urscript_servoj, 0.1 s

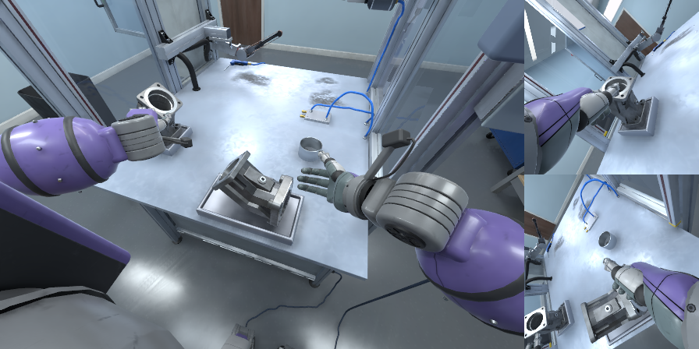R joints 44 38 -55 138 35 -70 150, 349 52 215, 13 96 -24, 66 -27 -70, 0, tips 64 95 80, 23 80 105, 5 84 111, -13 79 106. L joints 10 76 -19 128 6 -90 79, 385 458 165, 16 45 -88, -73 -55 -41, 0, tips 64 -95 79, 23 -81 104, 4 -84 111, -13 -79 106. Torso joints 540. Camera 75 25 530, 60 21 -77, 33 -94 0
servoj([0.7652, 0.6608, -0.9539, 2.4138, 0.6063, -1.2187, 2.6233]) # right
rq_move(255) # right
set_thumb([0.064, 0.095, 0.080]) # right
set_index([0.023, 0.080, 0.105]) # right
set_middle([0.005, 0.084, 0.111]) # right
set_ring([-0.013, 0.079, 0.106]) # right
servoj([0.1666, 1.3214, -0.3368, 2.2302, 0.0983, -1.5697, 1.3755]) # left
rq_move(255) # left
set_thumb([0.064, -0.095, 0.079]) # left
set_index([0.023, -0.081, 0.104]) # left
set_middle([0.004, -0.084, 0.111]) # left
set_ring([-0.013, -0.079, 0.106]) # left
set_torso([0.540])

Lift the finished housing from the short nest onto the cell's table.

servoj([0.7734, 0.6534, -0.9337, 2.4202, 0.6297, -1.2205, 2.6340]) # right
set_thumb([0.064, 0.095, 0.081]) # right
set_index([0.023, 0.080, 0.104]) # right
set_middle([0.004, 0.084, 0.111]) # right
servoj([0.2589, 1.2218, -0.4864, 2.0888, -0.2831, -1.4203, 1.2206]) # left
set_index([0.023, -0.080, 0.104]) # left
